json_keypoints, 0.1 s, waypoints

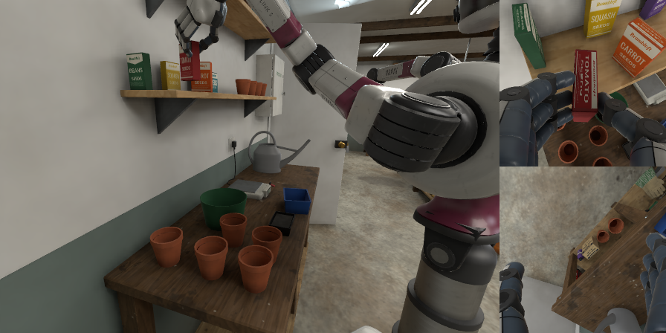R 638 -448 1264, 0 0 -100, 0 100 0, 126, tips 0 -75 145, 23 74 147, 0 74 147, -23 74 147. L 537 454 1516, 73 22 -65, 29 -96 0, 20, tips 0 21 144, 23 -17 146, 0 -17 146, -23 -16 146. Camera -172 621 1378, 86 -42 -27, -44 -90 2
{"right": {"points": [637.9, -447.9, 1383.8, 637.7, -520.9, 1263.8, 637.7, -374.8, 1263.8], "thumb": [0.0, -75.3, 145.1], "index": [23.0, 73.6, 146.7], "middle": [0.0, 73.6, 146.7], "ring": [-23.0, 73.6, 146.7]}, "left": {"points": [449.3, 428.4, 1594.7, 542.2, 435.4, 1516.6, 530.8, 473.2, 1516.4], "thumb": [0.0, 20.6, 144.3], "index": [23.0, -17.0, 146.2], "middle": [0.0, -16.6, 146.3], "ring": [-23.0, -16.3, 146.0]}}

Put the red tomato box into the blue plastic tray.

{"right": {"points": [636.9, -447.9, 1384.4, 637.0, -521.1, 1264.5, 637.0, -375.0, 1264.3]}, "left": {"points": [427.6, 454.2, 1599.6, 518.4, 439.4, 1521.5, 518.9, 464.3, 1521.4], "thumb": [0.0, 4.9, 137.9], "index": [23.0, -8.0, 143.2], "middle": [0.0, -7.6, 143.3], "ring": [-23.0, -8.0, 143.1]}}
